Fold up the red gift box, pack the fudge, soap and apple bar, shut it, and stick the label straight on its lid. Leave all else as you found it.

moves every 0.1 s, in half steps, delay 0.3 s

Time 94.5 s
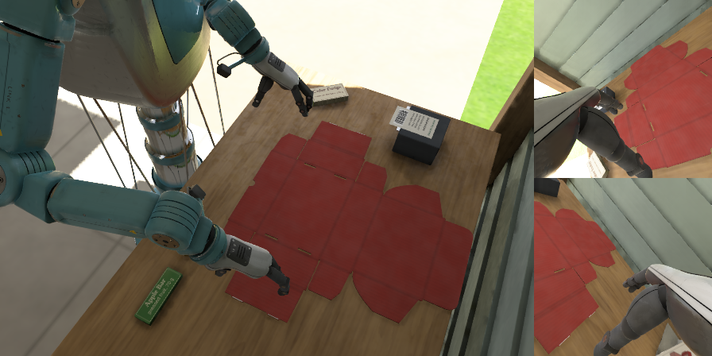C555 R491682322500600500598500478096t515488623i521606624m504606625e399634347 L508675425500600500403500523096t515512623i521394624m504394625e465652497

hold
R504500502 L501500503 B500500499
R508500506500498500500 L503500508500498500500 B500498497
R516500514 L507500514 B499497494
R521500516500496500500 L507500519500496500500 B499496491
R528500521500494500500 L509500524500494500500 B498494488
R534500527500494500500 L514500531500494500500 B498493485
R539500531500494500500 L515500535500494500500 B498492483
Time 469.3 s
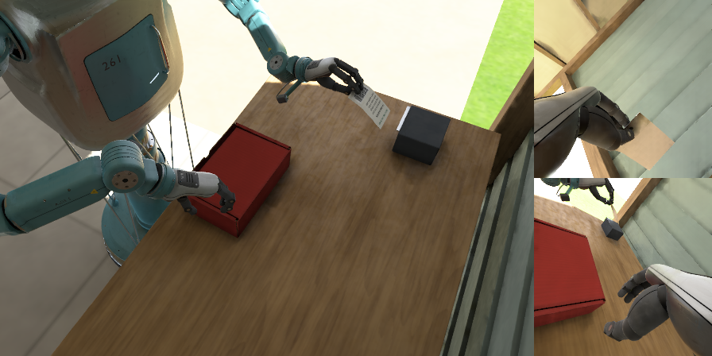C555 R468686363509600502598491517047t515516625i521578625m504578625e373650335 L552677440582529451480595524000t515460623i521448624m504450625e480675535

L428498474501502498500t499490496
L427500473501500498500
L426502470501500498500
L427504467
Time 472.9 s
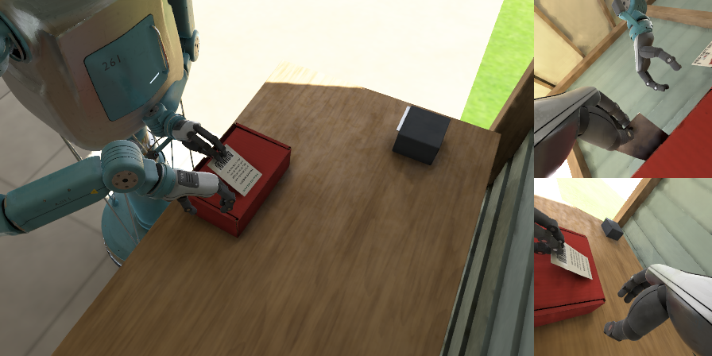C555 R468686363509600501598491517047t515516625i521578625m504578625e373650335 L471694403579536450478592532000t515460623i521448624m504450625e438694508

hold
L500502500
hold
hold
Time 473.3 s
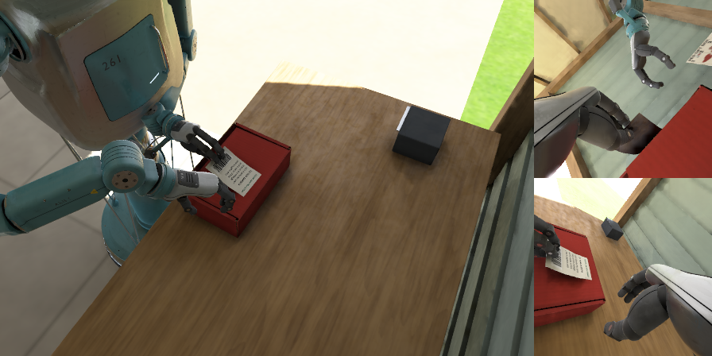C555 R468686363509600501598491517047t515516625i521578625m504578625e373650335 L470697404577540451474591534000t515460623i521448624m504450625e436694508

L500500500500496500500
L498500499500494500500
L497500501500494500500
L498500499500496500500
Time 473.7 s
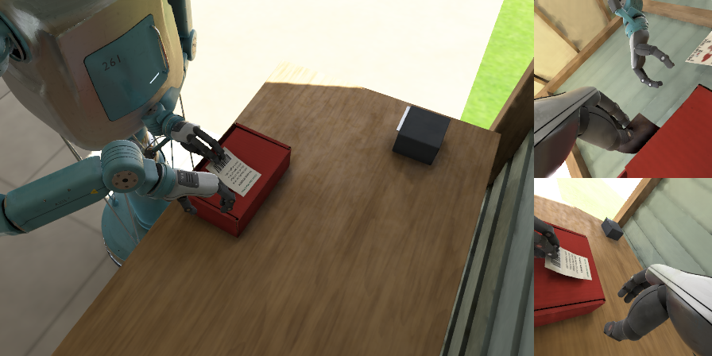C555 R468686363509600501598491517047t515516625i521578625m504578625e373650335 L470698404577541451474590534000t515460623i521448624m504450625e436694508

hold
L500500500
hold
hold
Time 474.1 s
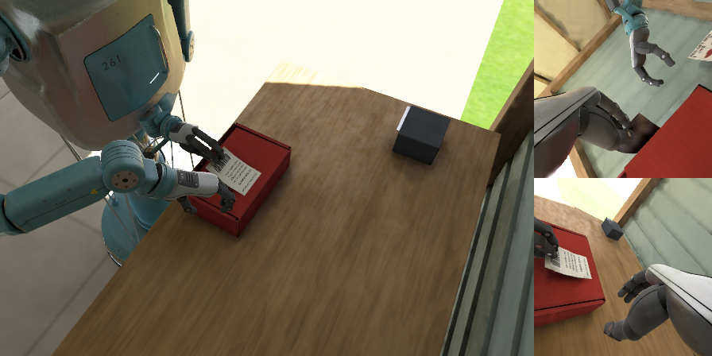C555 R468686363509600501598491517047t515516625i521578625m504578625e373650335 L470698404579541454472590533000t515460623i521448624m504450625e435694507

R509502513499486502500t500505500i500495500m500495500
R519506526498472504500
R523510532498468504500t500505500i500495500
R523510532499470502500t500509498i500495499m500497499
R522512534499470502500t500501500i500499500m500499500 Li499505499
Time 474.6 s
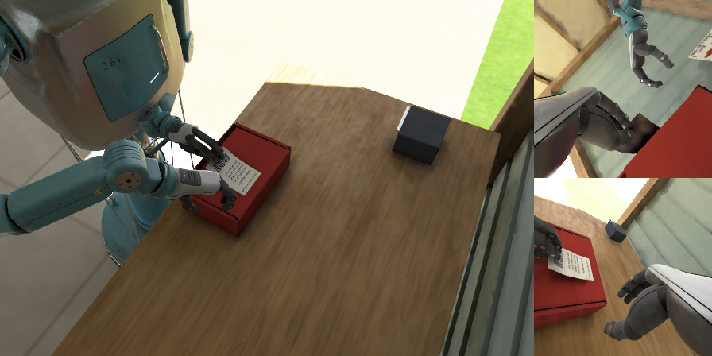C555 R470686365508600502597492524043t515517625i521576625m504576625e374650336 L469698404579541454472590533000t515460623i521448624m504450625e435694507

R524514535499468502500
R525516536498468504500
R524516538498470504500t500499500
R523516537499470502500
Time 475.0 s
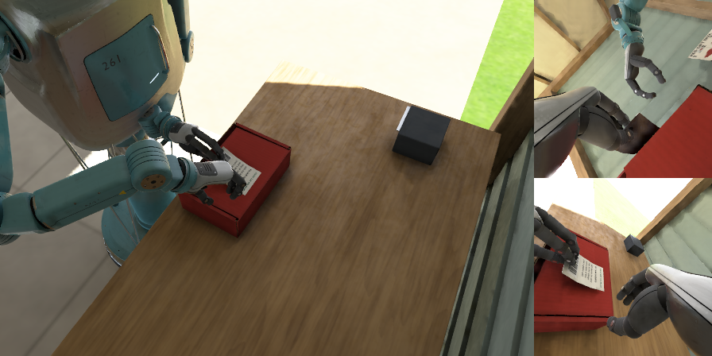C555 R474689372505600502589494546033t515523624i521571625m504572625e383652337 L470698404579541454472590533000t515460623i521448625m504450625e435694507

R522520539500470500500
R527522546500468500500
R531524552499464502500 Lt499490496i500506497m501505497
R531528552499466502500
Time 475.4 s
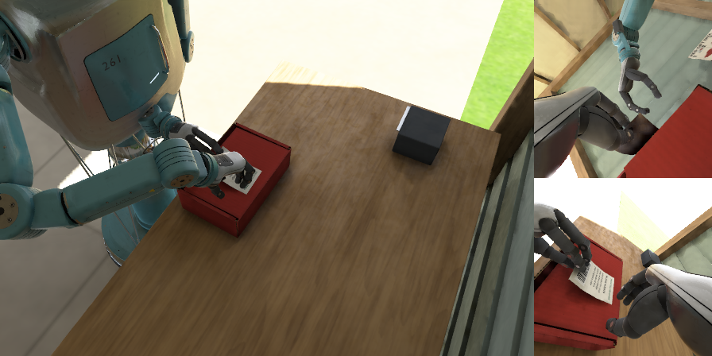C555 R479693380503600502575497566036t515521624i521572625m504572625e393653341 L470698404579541454472590533000t515460623i521448625m504450625e434694507

R527528546500472500500
R516526527500482500500
R507520510500492500500
R502518501
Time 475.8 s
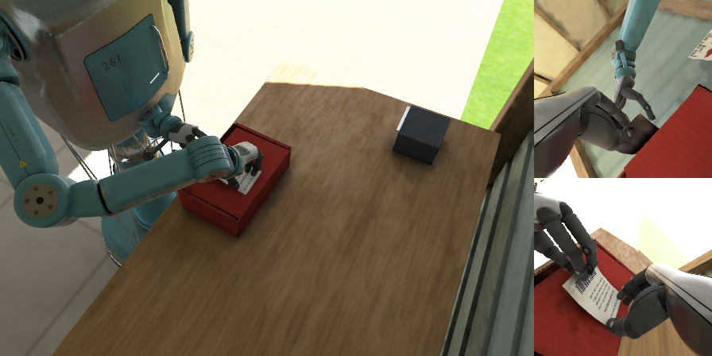C555 R486698391501600502557497582036t515522624i521572625m504572625e405655347 L470698404579541454472590533000t515460623i521449624m504450625e434694507

R501514498
R499512497
R499510497
hold
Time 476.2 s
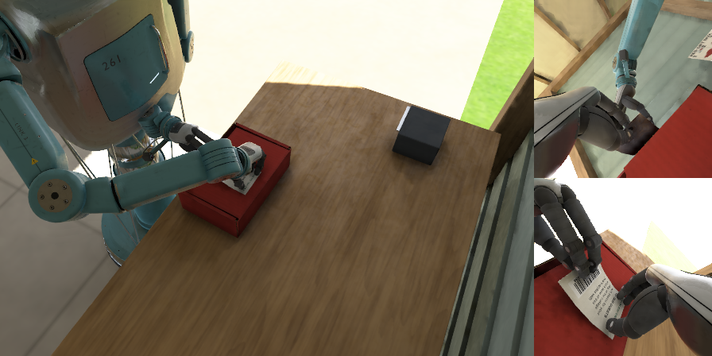C555 R488703393501600503551497586036t515522624i521572625m504572625e409657351 L470698404579541454472590533000t515460623i521449624m504450625e435694507

hold
Lt500492498i499504499m500504499
Rt499499501 Lt500497499i500501499m500501499
Lt500501500i500499500m500499500
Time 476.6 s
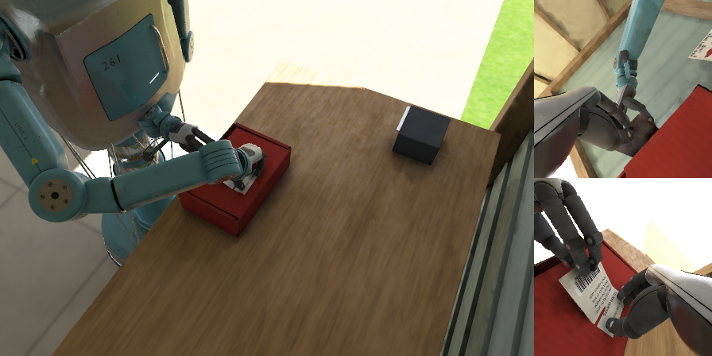C555 R488703393501600502552498586035t516522624i521572625m504572625e409657351 L470698404579541454472590533000t515460623i521449624m504451625e435694507

Lt500501500
Rt498498500 Lt500502500i500498500m500498500
R498510499 Lt500503500i500497500m500497500
Lt500506500i500494500m500493500
Lt500508501i500494501m500491500
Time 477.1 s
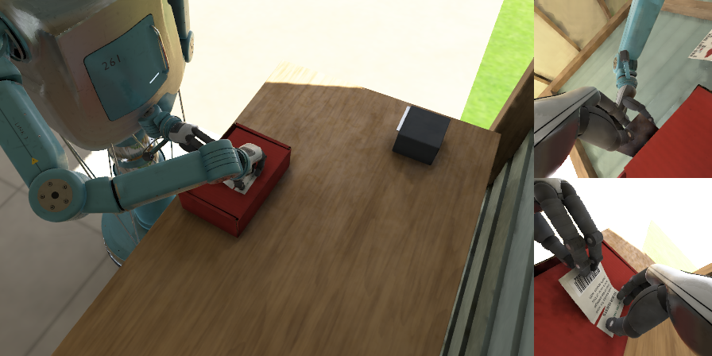C555 R488703393501600502552498586035t516522625i521572625m504572625e409657351 L469698404579541454472590533000t515461623i521447624m504449625e435694507

Lt500509501i500495501
Lt499507501
Rt498498500 Lt499505500i500498500m500498500
Lt499503500
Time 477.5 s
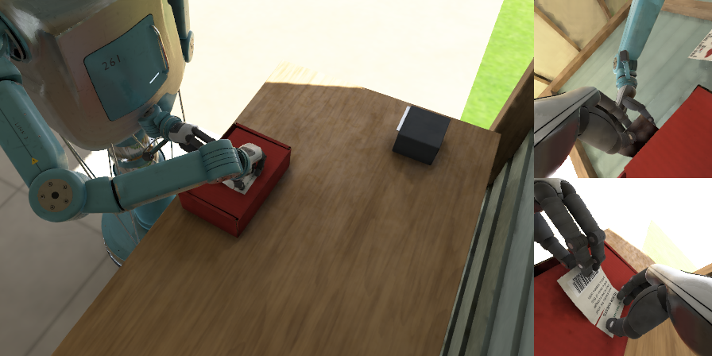C555 R488703393501600502552498586035t515522624i521572625m504572625e409657351 L469698404579541454473590533009t516466624i521442625m504443625e435694507

hold
Rt498498501
Lt498500500
L501500503t498499500
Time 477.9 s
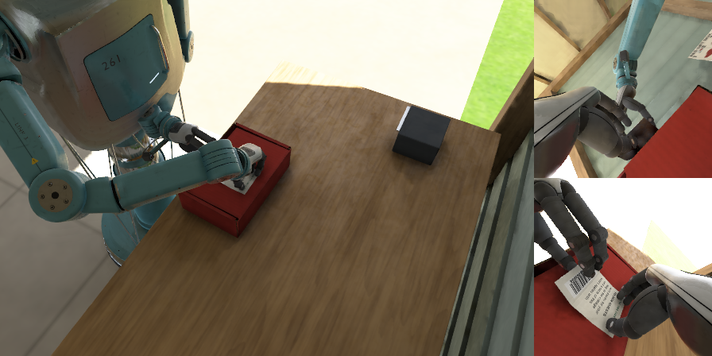C555 R488703393501600502552498586036t515522624i521572625m504572625e409657351 L469698404579541454472590533019t516473624i521439625m504439625e434694507

L506498511502502501500t498498500
Rt498497500 L509498524503504503500t498498500
L514498533503506503500t496499500
L512496536503506503500t496499500
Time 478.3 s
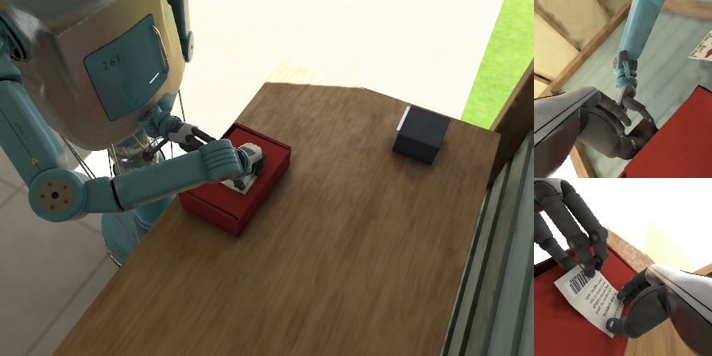C555 R488703393501600502552498586035t515522625i521572625m504572625e409657351 L469697404579541454472590533019t516473624i521439625m504439625e434694507

Rt497493501 L515496540505508504500t495499500
Rt496493501 L519496544505510504500t494499500
Rt496493501 L523494546504512506500
Rt497494501 L523494541504512506500
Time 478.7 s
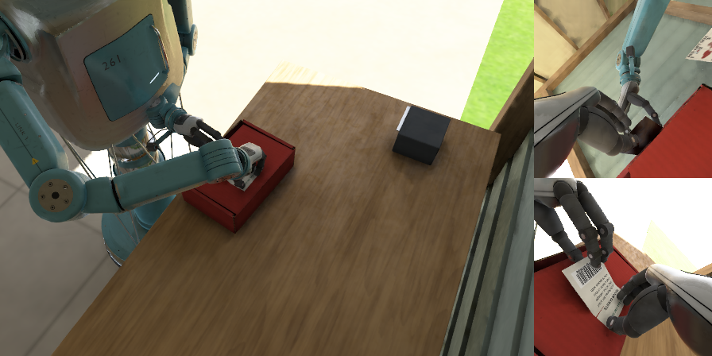C555 R488703393501600502552498586033t516525624i521572625m504572625e409657351 L471697410576544451472589535017t518471625i521439625m504439625e437693514

Rt497494501 L515496525
Lt501500499
Rt497493500 L500500500500500500500
Lt502500499
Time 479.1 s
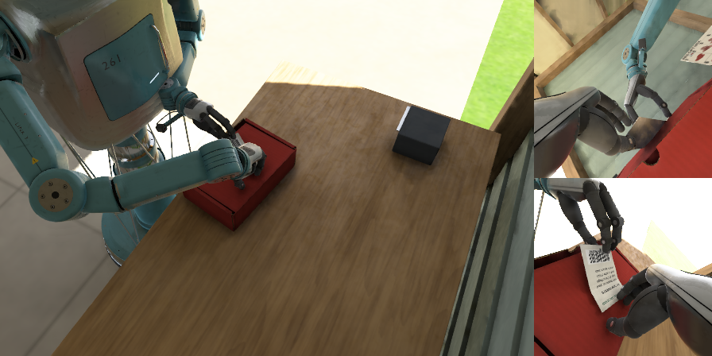C555 R488703393501600502552498586035t515522624i521572625m504572625e409657351 L476696419570548447471587541016t512470625i521439625m504439625e443690527

Lt502500500
hold
hold
Lt501501501
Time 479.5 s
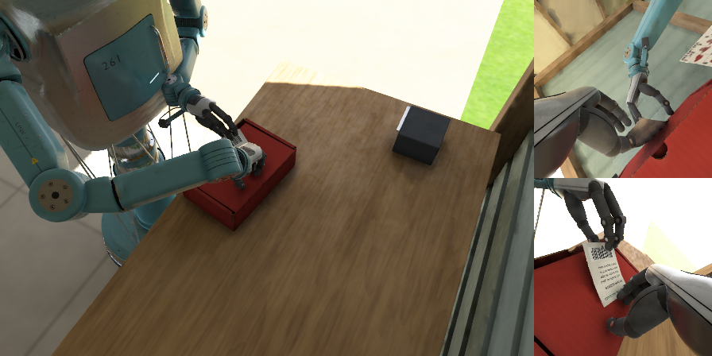C555 R488703393501600502552498586035t515522624i521572625m504572625e409657351 L476696420569548446471586541016t513469624i521439625m504439625e443689529

Li500501500m500501500
Li500504500m500505500
hold
Rt498494501 Li500504500m500505500
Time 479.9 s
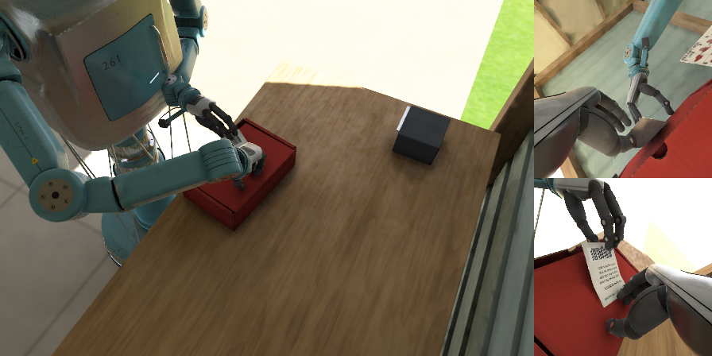C555 R488703393501600502552498586036t515521624i521572625m504572625e409657351 L476696420569548446471587541016t515470624i521439625m504439625e443689529

Li500504500m500505500
Li500504500m500505500
Li500505500m500505500
Li500505500
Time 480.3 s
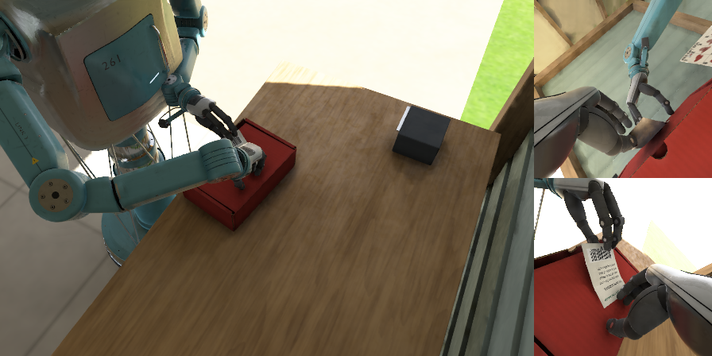C555 R488703393501600502552498586036t515521624i521572625m504572625e409657351 L476696420569548446471587541013t515471625i521442625m504443625e443689529

Lt500495499i500501500m500500499
Lt501491498i500502498m500500499
hold
Lt500493499i500502499m500502500
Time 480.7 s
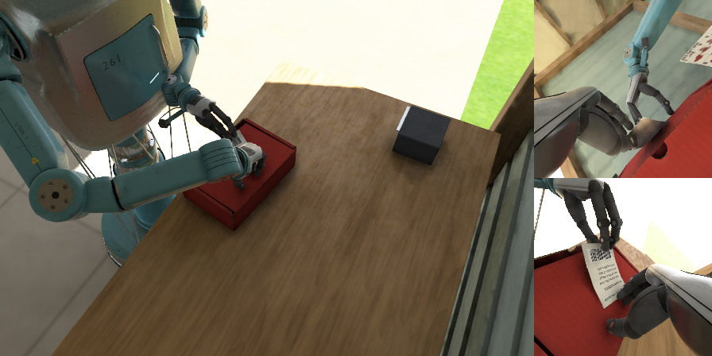C555 R488703393501600502552498586036t515521624i521572625m504572625e409657351 L476696420569548446471587541008t515471625i521447626m504449625e443689529

Rt498494501
hold
Lt500497499i499503499m500502499
Lt500496499
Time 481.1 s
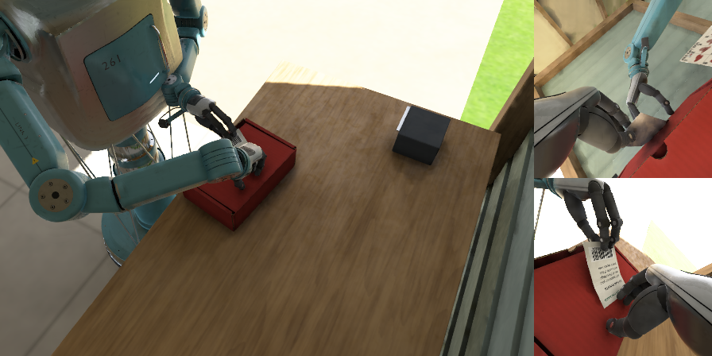C555 R488703393501600502552498586036t515521624i521572625m504572625e409657351 L476696420569548446471587541000t516463623i521449624m504449624e443689529

Lt500498500i500502500m500502500
hold
Lt500498499
Lt500496499i500503499m500502499
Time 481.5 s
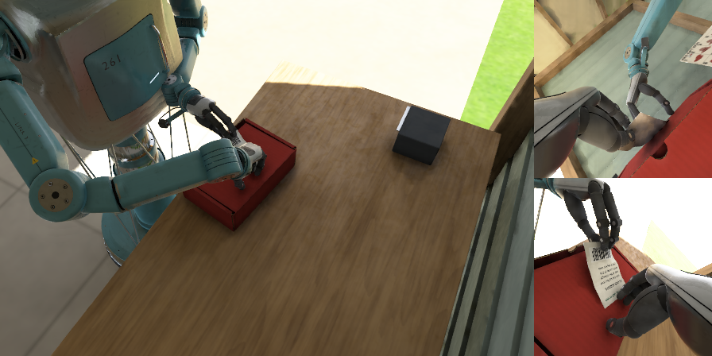C555 R488703393501600502552498586036t515521625i521572625m504572625e409657351 L476696420569548446471587541000t516462624i521450624m504450625e443689529

R496502494
R496492494
R498482495t499495500
R503476495t501502499
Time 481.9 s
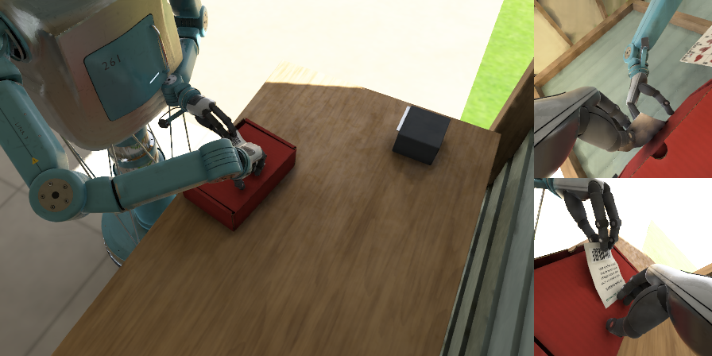C555 R488703393501600502552498586036t515521625i521572625m504572625e409657351 L476696420569548446471587541000t516463624i521450625m504451625e443689529

R506478483500506500500t502505499
R509478467500510500500
R513480449500514500500t501503500
R514482440500518500500
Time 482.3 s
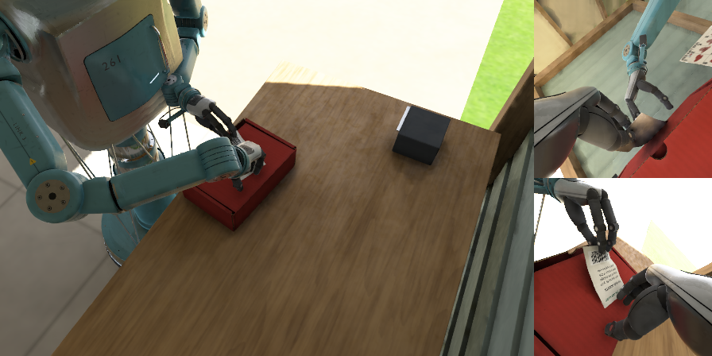C555 R487700392501600502552498586041t513516625i521572625m504572625e409656350 L476696420569548446471586541000t516463624i521450625m504451625e443689529

R509488456500514500500
hold
hold
hold
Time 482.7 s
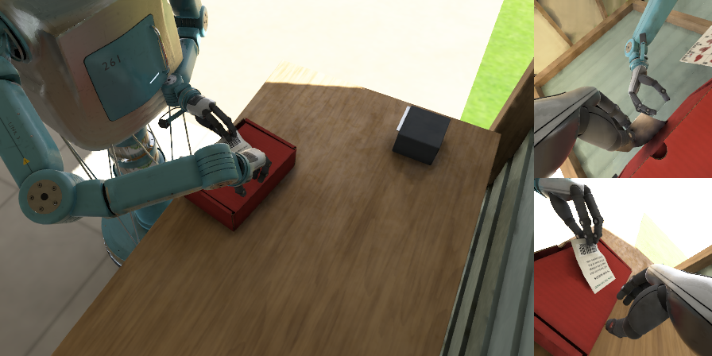C555 R490695382501600502560498580036t515521624i521572625m504572625e408653348 L476696420569549446471586541000t516463624i521450625m504451625e443689529

R503500499 L501500498 B499500500
R504500495 L504500495 B498500500
R507500494 L507500494 B496500500
R512500492 L510500492 B493500500
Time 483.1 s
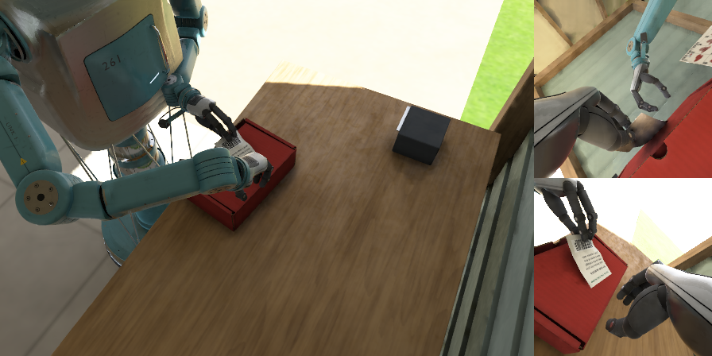C555 R490695380501600502562498578036t515521624i521572625m504572625e407653347 L476696420569549446471586541000t516463624i521450625m504451625e443689529

R514500489 L514500489 B490500500
R517500486 L517500486 B488501500
R520500485 L521500483 B487501500
R523500484 L524500482 B487501500
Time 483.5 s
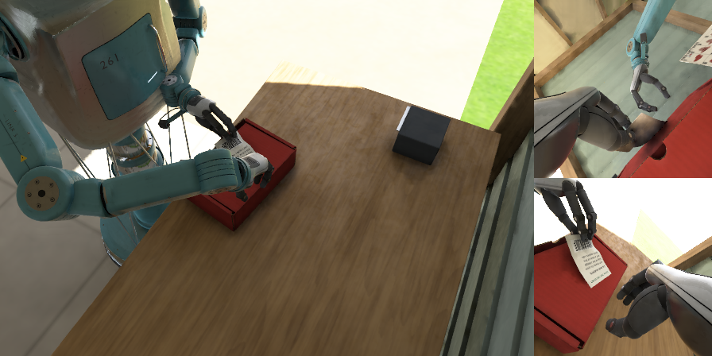C555 R491695380501600502562498578036t515521624i521572625m504572625e407652349 L476696420569549446471586541000t516463624i521450625m504451625e443690529

R522500481 L524500482 B486500500
R522500481 L524500482 B486500500
R522500481 L521498483 B486501500
R523500484 L520500485 B487501500
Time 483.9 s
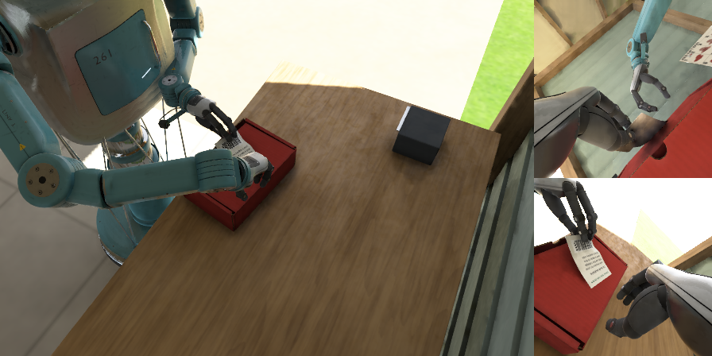C555 R491695380501600502562498578036t515521624i521572625m504572625e407651355 L477696420569549446471586541000t516463624i521450625m504451625e440691529

R520500485 L520500485 B488500500
R515500487 L516500485 B490500500
R512500488 L511500490 B492500500
R510500493 L510500493 B494500500
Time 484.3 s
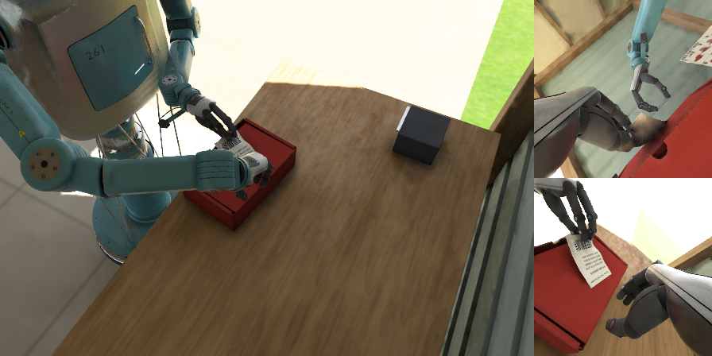C555 R490695380501600502562498578036t515521624i521572625m504572625e407648361 L476696420569548446471587541000t516463624i521450625m504451625e437692529

R506502496
hold
hold
R500500500
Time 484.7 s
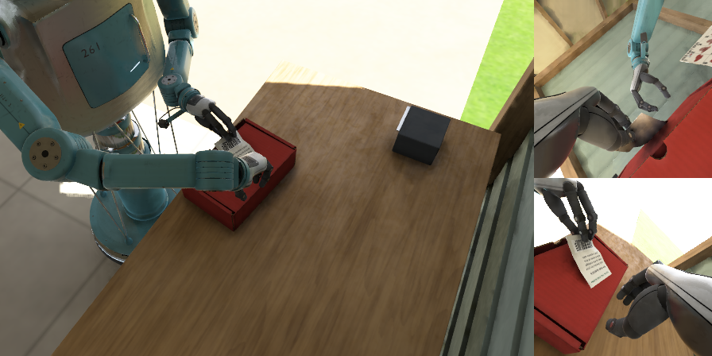C555 R490695380501600502562498578036t515521624i521572625m504572625e407647366 L476696420569548446471587541000t516463624i521450625m504451625e436692529

L500500500
hold
hold
hold
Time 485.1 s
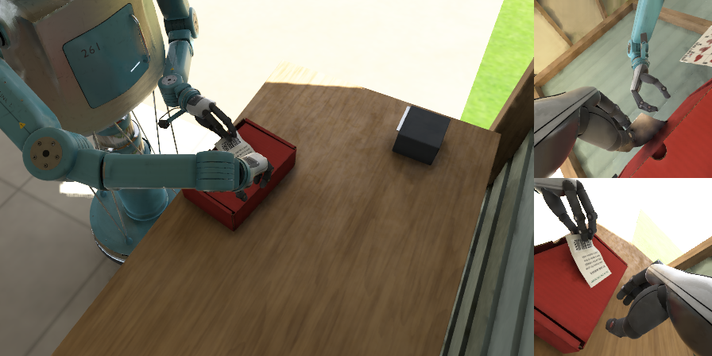C555 R490695380501600502562498578036t515521624i521572625m504572625e407647366 L476696420569548446471586541000t516463624i521450625m504451625e436692529

L496494489500494500500
L494488480500488500500t501496499i499503499m500501500
L491490476500486500500
L491494476500486500500
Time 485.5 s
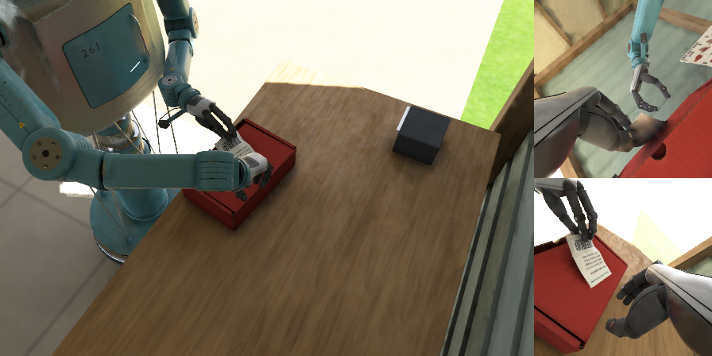C555 R490695380501600502562498578036t515521624i521572625m504572625e407647366 L476696420569549447471586541000t516463624i521450625m504451625e436692529

L490500478500486500500
L490506478500486500500
L489510477500486500500
L488510479500486500500
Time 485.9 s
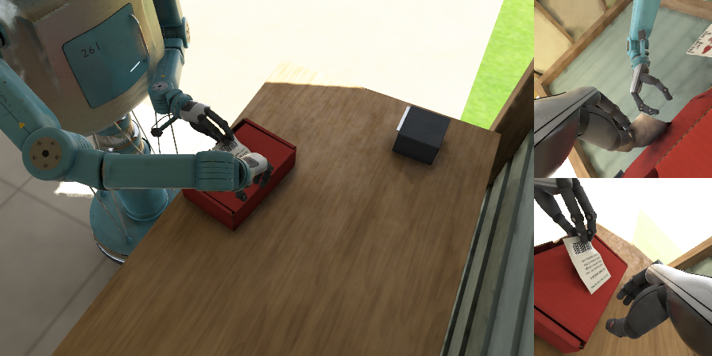C555 R490695380501600502562498578036t515521624i521572625m504572625e407647366 L475694415574549454467587537000t516463624i521450625m504451626e430694521

L492506490
L497502497
hold
hold
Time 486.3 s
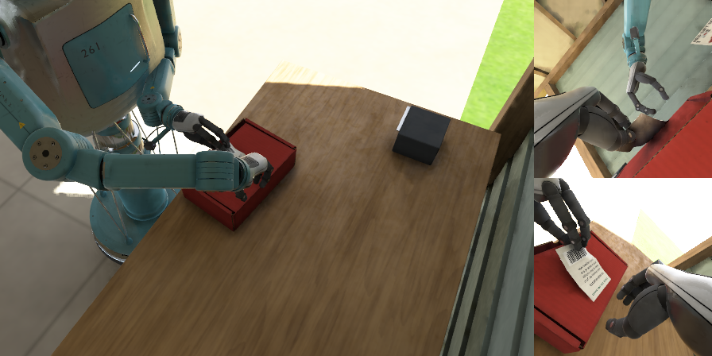C555 R490695380501600502562498578036t515521624i521572625m504572625e407647366 L472696411579548462463587534000t516463624i521450625m504451626e425694511

R494502517 L500502500500498500500
R490506535500498500500
R490508541 L500502500500498500500
R491508538498498499500 L500502500
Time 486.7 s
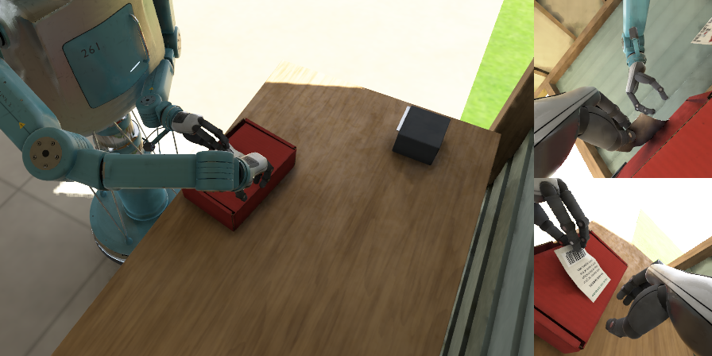C555 R490695380501600502562498578036t515521624i521572625m504572625e407647366 L472696411579548462463587534000t516463624i521450625m504451626e425694511

R492512536 L499504497500498500500
R495514535
R497518536 L498504499500498500500
R497518536
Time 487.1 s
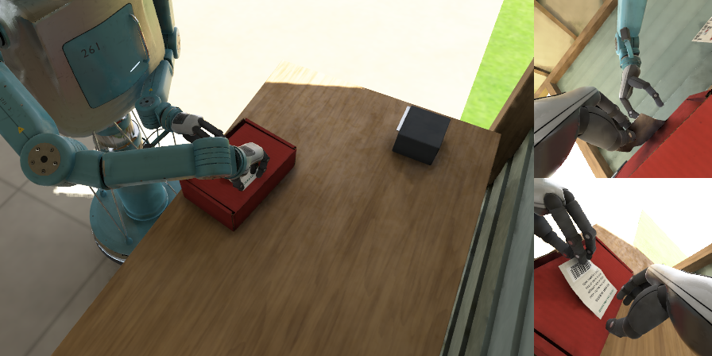C555 R488697389501600501561498579036t515521624i521572625m504572625e405650365 L472696410579548463463587533000t516463624i521450625m504451626e424694510

R499512522
hold
hold
R500500500
